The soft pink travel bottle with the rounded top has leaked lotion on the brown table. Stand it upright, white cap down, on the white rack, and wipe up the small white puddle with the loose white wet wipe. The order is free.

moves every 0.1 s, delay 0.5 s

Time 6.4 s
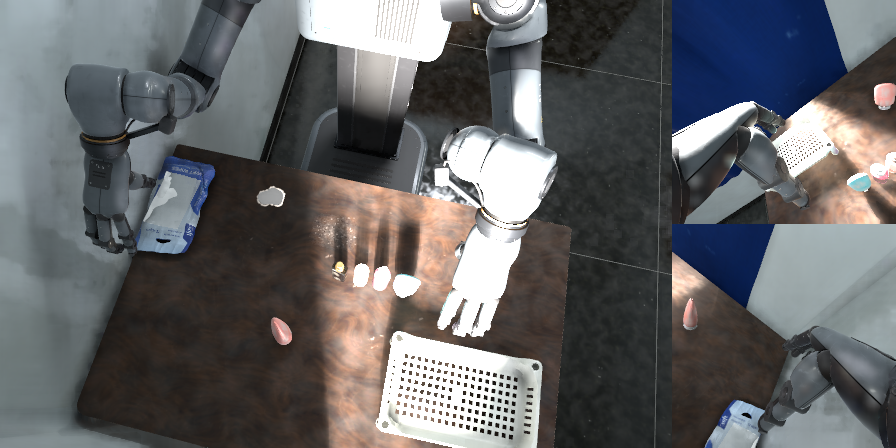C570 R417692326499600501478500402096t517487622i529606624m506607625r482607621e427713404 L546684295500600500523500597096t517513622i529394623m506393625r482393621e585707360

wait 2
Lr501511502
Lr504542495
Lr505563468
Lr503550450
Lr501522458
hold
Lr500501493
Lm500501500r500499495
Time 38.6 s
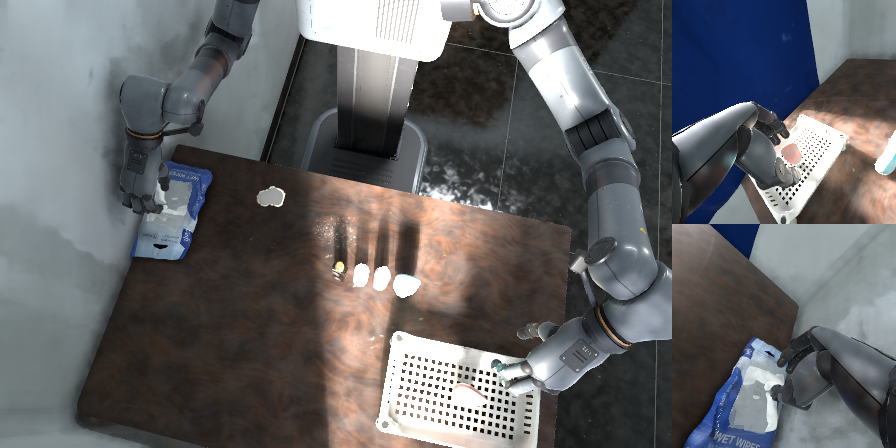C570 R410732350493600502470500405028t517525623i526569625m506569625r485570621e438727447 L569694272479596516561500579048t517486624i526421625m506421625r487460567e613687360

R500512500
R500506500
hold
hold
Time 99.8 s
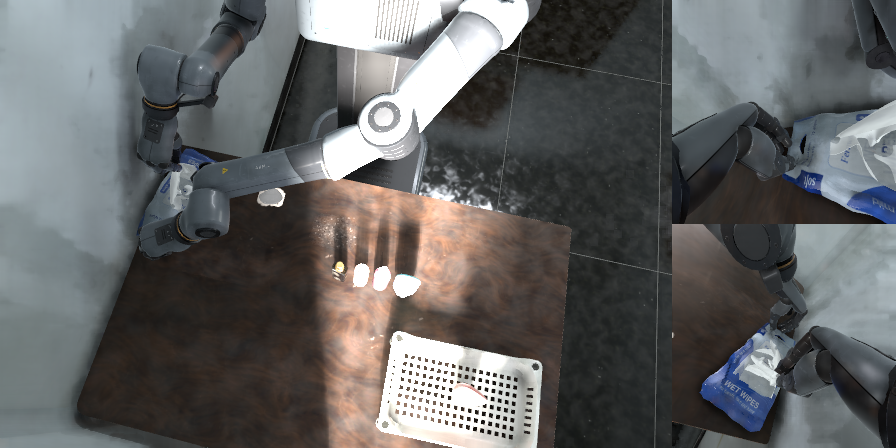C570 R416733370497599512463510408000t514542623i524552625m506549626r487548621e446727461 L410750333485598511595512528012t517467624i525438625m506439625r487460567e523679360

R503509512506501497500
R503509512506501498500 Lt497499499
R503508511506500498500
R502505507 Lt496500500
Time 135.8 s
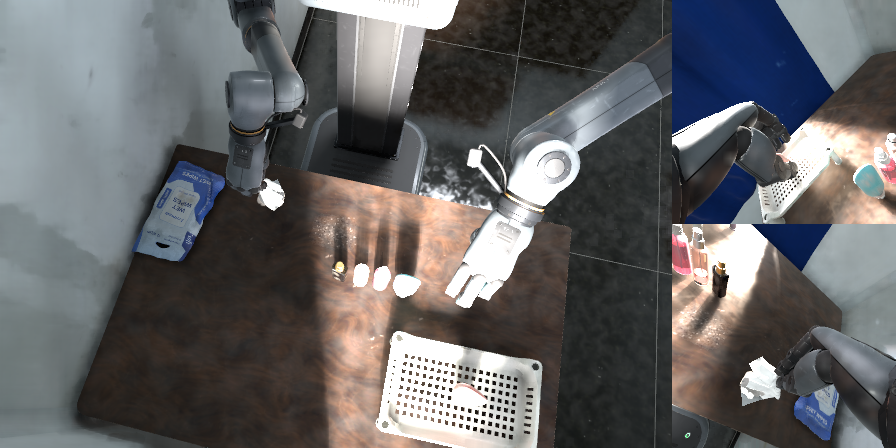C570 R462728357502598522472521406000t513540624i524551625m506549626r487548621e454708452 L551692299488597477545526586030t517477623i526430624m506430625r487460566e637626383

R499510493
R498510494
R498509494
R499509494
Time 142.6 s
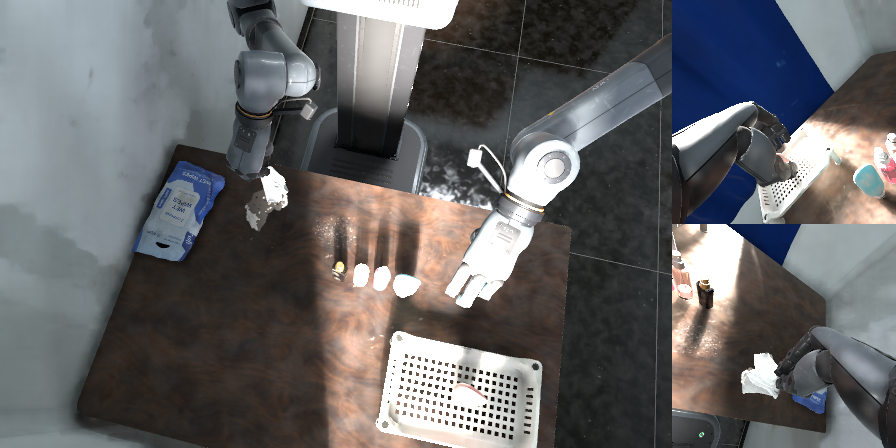C570 R466718360508598520449521417000t513539624i524550625m506549626r487548621e456709447 L551692299488597477545526586030t517477623i526430624m506430625r487460566e637626383

R497513495501504500500
R493514493
R491514492
R491513492e486500499
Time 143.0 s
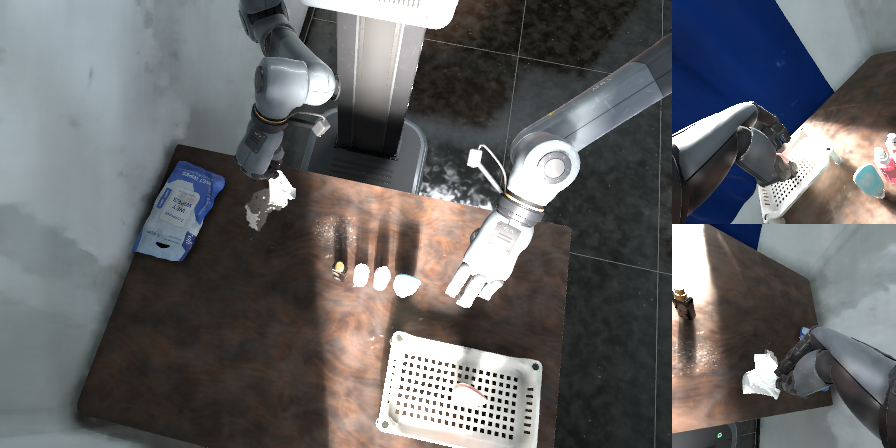C570 R469719360512598517431521431000t513539624i524550625m506549626r487548621e461710445 L551692299488597477545526586030t517477623i526430624m506430625r487460566e637626383

R491512492e478499497
R490512491e477499496
R490512492e485499497
R491512492e492499499
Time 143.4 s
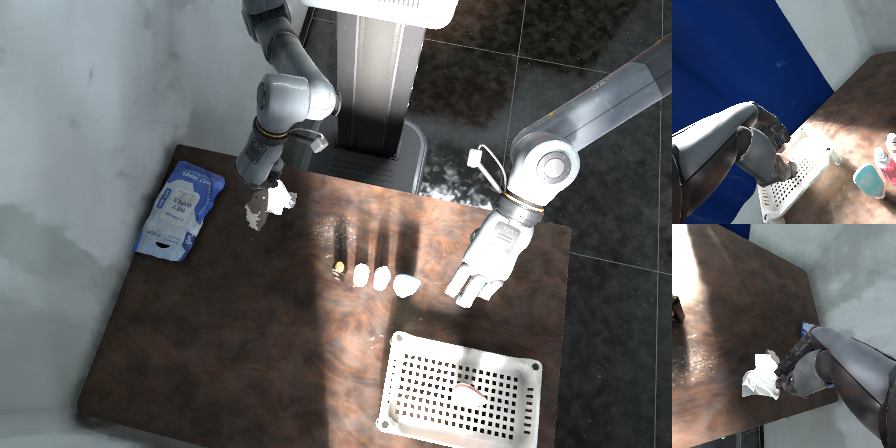C570 R467726356513598518427521435000t514539624i524550625m506549626r487548621e462710444 L551692299488597477545526586030t517477623i526430624m506430625r487460566e637626383

R492512493
R493512494
R493512494
R493512494
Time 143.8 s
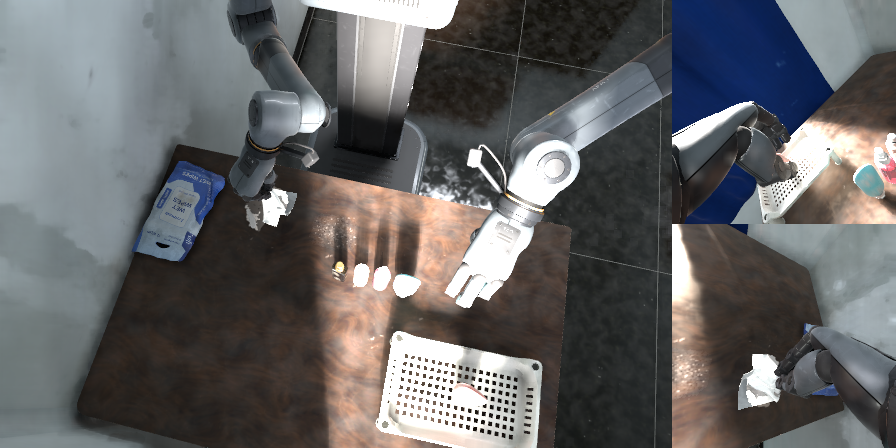C570 R464731353513598518427521435000t514539624i524550625m506549626r487548621e455709443 L551692299488597477545526586030t517477623i526430624m506430625r487460566e637626383

R493512494
R494512495
R495512495
R495512495
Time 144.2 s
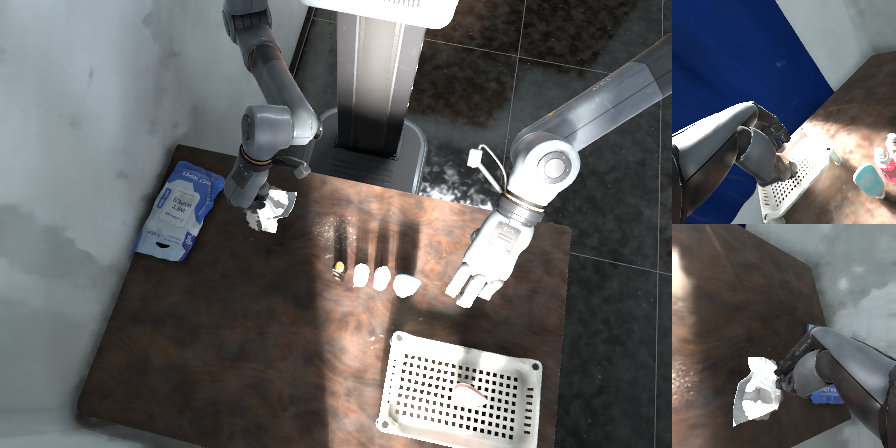C570 R460736350513598518428521435000t514539624i524550625m506549626r487548621e453709442 L551692299488597477545526586030t517477623i526430624m506430625r487460566e637626383

R494512495
R494512495
R493511494
R491509492
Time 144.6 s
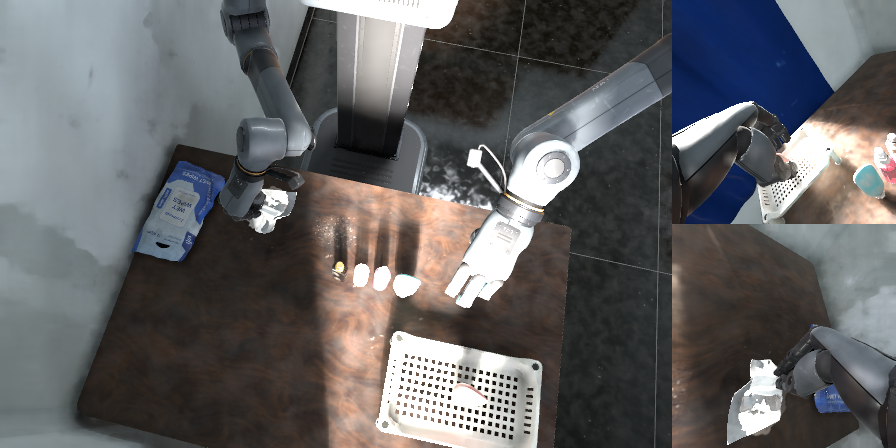C570 R457742347513598518428521435000t514539624i524550625m506549626r487548621e452709442 L551692299488597477545526586030t517477623i526430624m506430625r487460566e637626383

R488506489
R485502487
R484500485
R484500485
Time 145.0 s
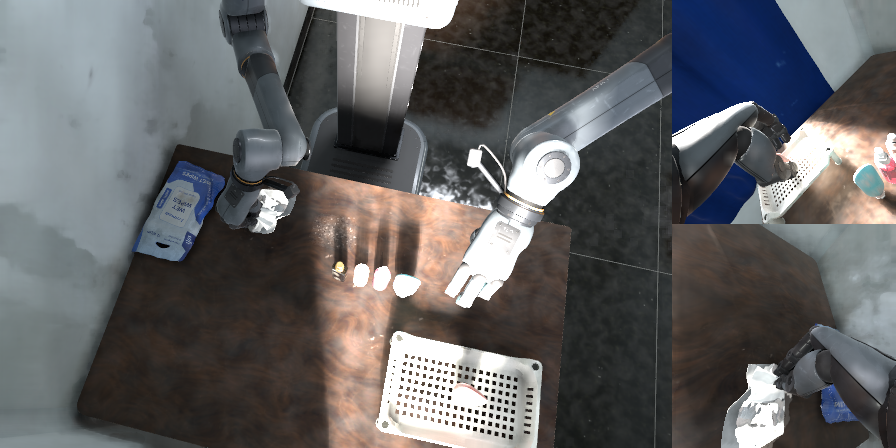C570 R454748345513598517427521435000t514539624i524550625m506549626r487548621e451709440 L551692299488597477545526586030t517477623i526430624m506430625r487460566e637626383

R485501484
R486500483499499500500
R488500482499495500500
R489500481499491501500e487495487
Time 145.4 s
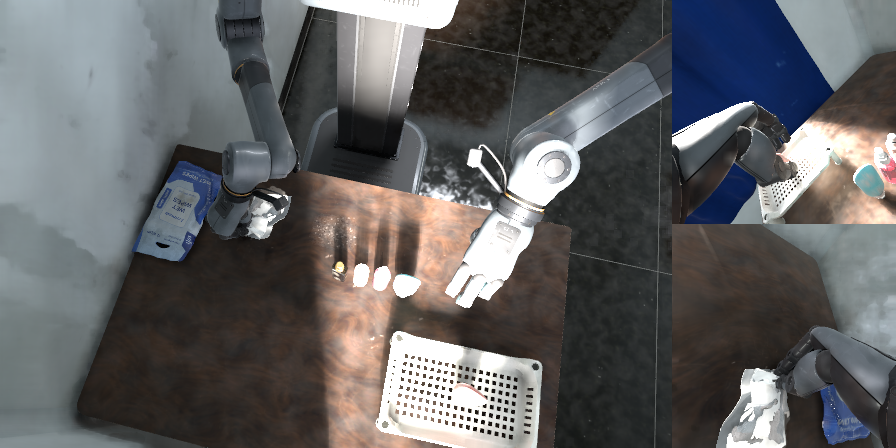C570 R449749340513598517427521435000t514539624i524550625m506549625r487548621e449708437 L551692299488597477545526586030t517477623i526430624m506430625r487460566e637626383

R491500480499489501500e485495487
R493500479499487501500
R495500479498486500500
R495500479498487500500
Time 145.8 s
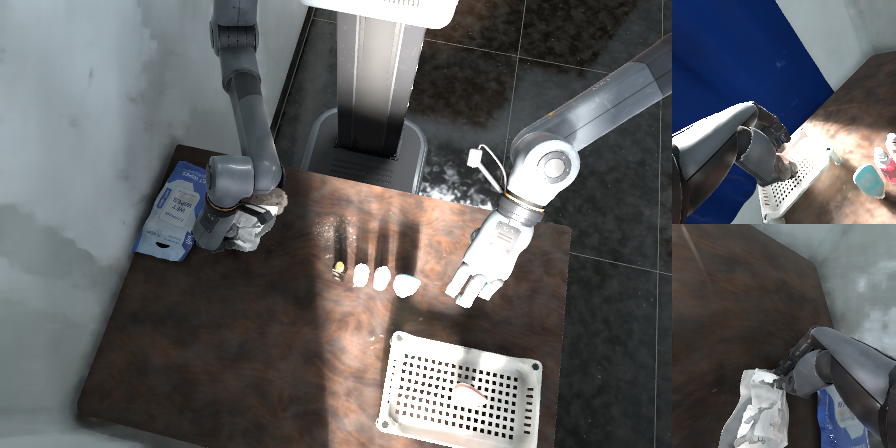C570 R443749332513598517429521433000t514539624i524550625m506549625r487548621e447707431 L551692299488597477545526586030t517477623i526430624m506430625r487460566e637626383

R496499479499487501500
R496497482499487501500
R499488492499491500500
R502479503499497500500
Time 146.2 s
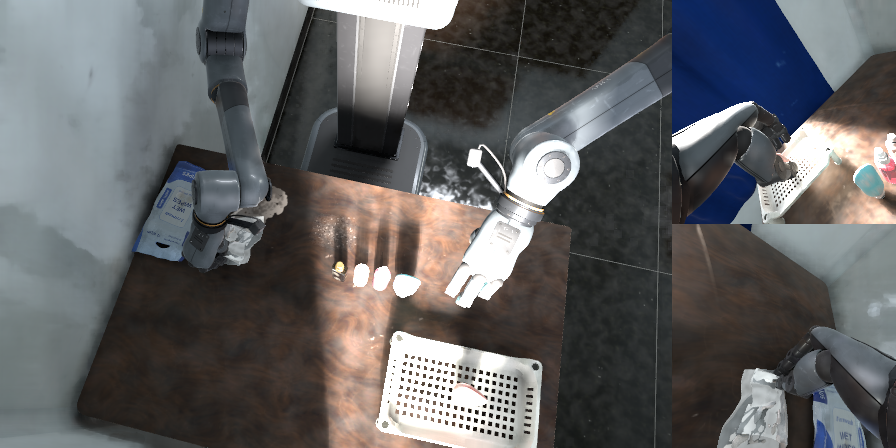C570 R439749323508598518442520421000t514539624i524550625m506549625r487548621e441705424 L551692299488597477545526586030t517477623i526430624m506430625r487460566e637626383

R503475508
R503477509
R502486506
hold
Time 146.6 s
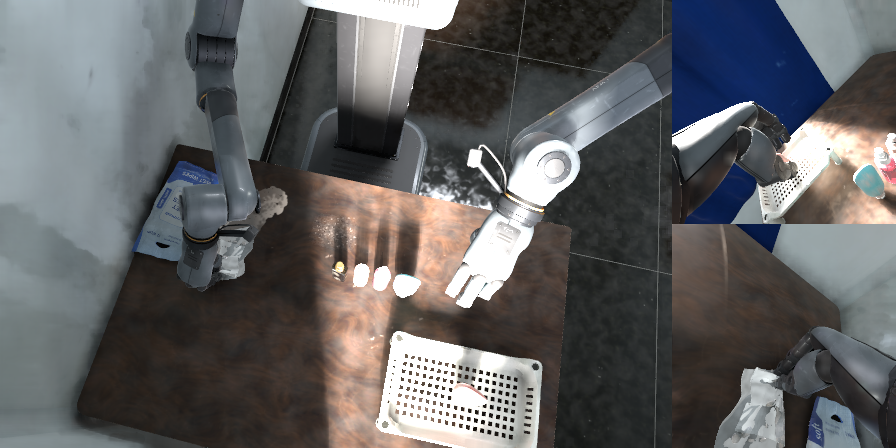C570 R437748315504598518458518411000t514539624i524550625m506549625r487548621e438702418 L551692299488597477545526586030t517477623i526430624m506430625r487460566e637626383

hold
hold
hold
R503488505
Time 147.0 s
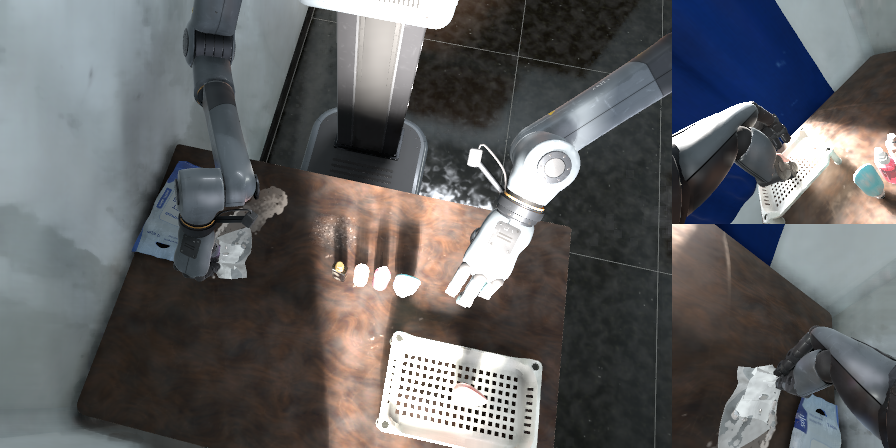C570 R439738318504598517459517411000t514539624i524550625m506549625r487548621e436702420 L551692300488597477545526586030t517477623i526430624m506430625r487460566e637626383

R505477511
R505473515
R506473516
R506473516
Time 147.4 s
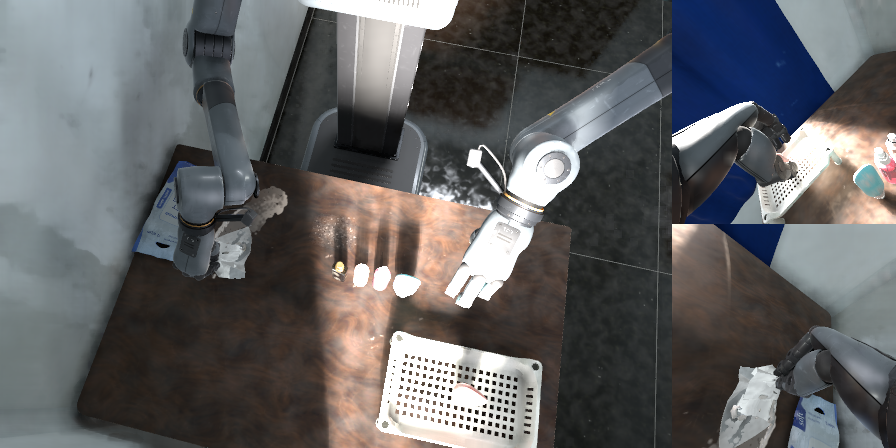C570 R439738318504598518459518411000t514539624i524550625m506549625r487548621e436702420 L551692299488597477545526586030t517477623i526430624m506430625r487460566e637626383

R506474516
R506479513e497499503
R504485510
R502492505
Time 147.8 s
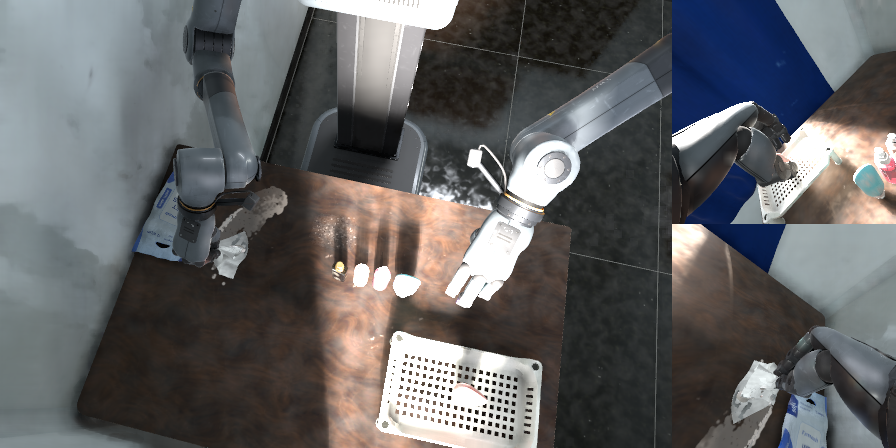C570 R441729323504598517459517411000t514539624i524550625m506549625r487548621e436703422 L551692299488597477545526586030t517477623i526430624m506430625r487460566e637626383

hold
R500500500
hold
hold
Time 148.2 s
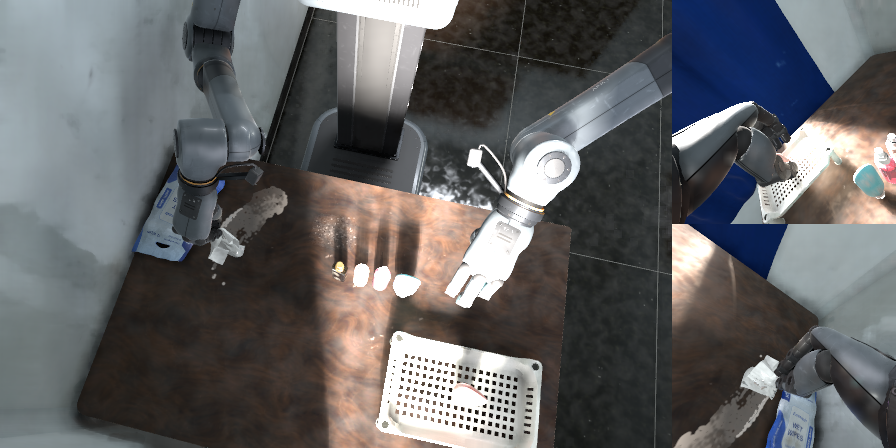C570 R443718329504598517459517411000t514539624i524550625m506549625r487548621e435703424 L551692299488597477545526586030t517477623i526430624m506430625r487460566e637626383

hold
hold
hold
hold
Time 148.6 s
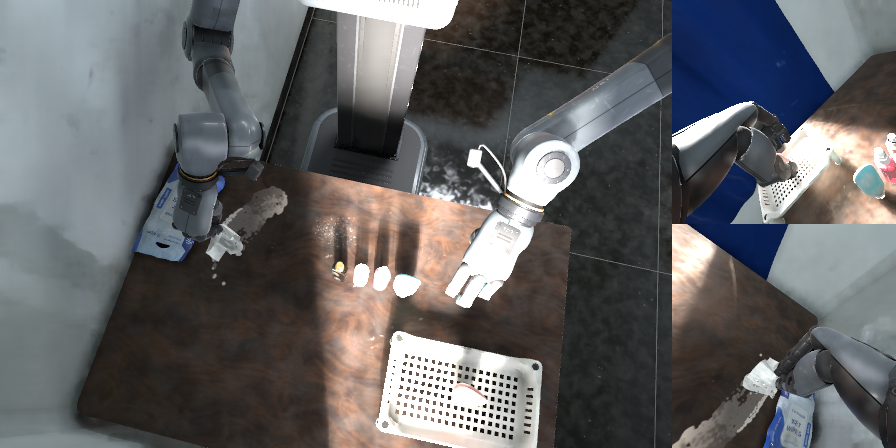C570 R444717330504598517459517411000t514539624i524550625m506549625r487548621e435703424 L551692299488597477545526586030t517477623i526430624m506430625r487460566e637626383

hold
hold
hold
hold
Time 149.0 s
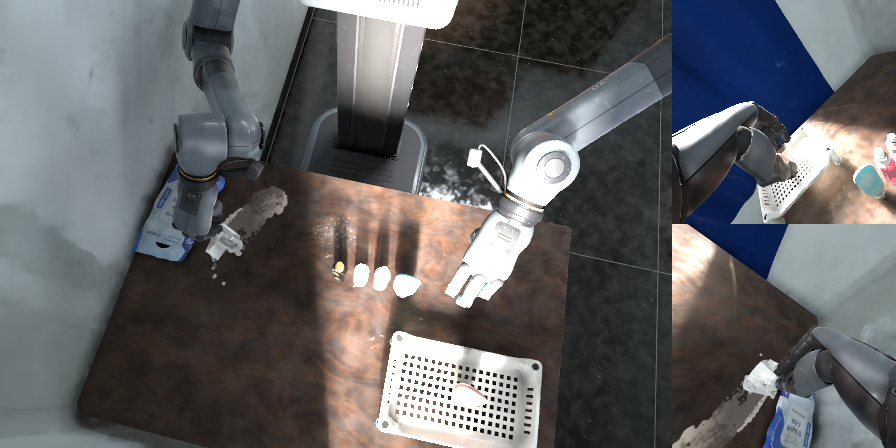C570 R444717330504598518459518411000t514539624i524550625m506549625r487548621e435703424 L551692299488597477545526586030t517477623i526430624m506430625r487460566e637626383

hold
hold
hold
hold
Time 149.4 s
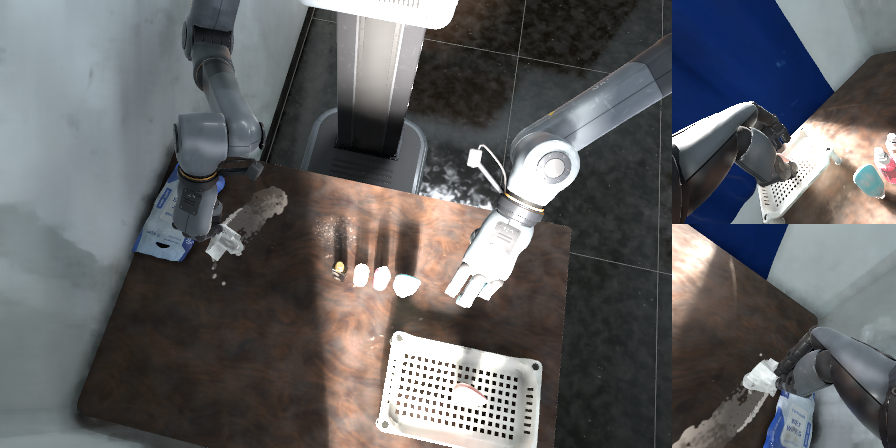C570 R444717330504598518459518411000t514539624i524550625m506549625r487548621e435703424 L551692299488597477545526586030t517477623i526430624m506430625r487460566e637626383

hold
hold
hold
hold
